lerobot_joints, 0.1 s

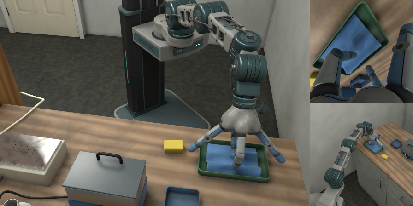R joints 17 0 63 38 19 59 9, 790 -293 850, 26 -25 -93, 68 -64 36, 43, tips 0 -31 157, 124 0 139, 0 31 157, -124 0 138. Torso joints 510. Camera 1119 -778 1508, -64 42 -64, 56 83 -1
{"j1.pos": 17.3, "j2.pos": -0.5, "j3.pos": 62.7, "j4.pos": 37.9, "j5.pos": 19.0, "j6.pos": 59.0, "j7.pos": 8.6, "grip.pos": 27, "thumb_x.pos": 0.0, "thumb_y.pos": -30.9, "thumb_z.pos": 157.3, "index_x.pos": 123.6, "index_y.pos": 0.0, "index_z.pos": 138.5, "middle_x.pos": 0.0, "middle_y.pos": 30.9, "middle_z.pos": 157.5, "ring_x.pos": -123.7, "ring_y.pos": 0.0, "ring_z.pos": 138.5, "t1.pos": 510.0}

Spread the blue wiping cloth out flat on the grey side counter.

{"j1.pos": 17.4, "j2.pos": -0.5, "j3.pos": 63.3, "j4.pos": 37.3, "j5.pos": 18.7, "j6.pos": 59.0, "j7.pos": 8.8, "grip.pos": 26, "thumb_x.pos": 0.0, "thumb_y.pos": -30.9, "thumb_z.pos": 157.3, "index_x.pos": 124.2, "index_y.pos": 0.0, "index_z.pos": 138.4, "middle_x.pos": 0.0, "middle_y.pos": 30.4, "middle_z.pos": 157.5, "ring_x.pos": -124.2, "ring_y.pos": 0.0, "ring_z.pos": 138.4, "t1.pos": 510.0}
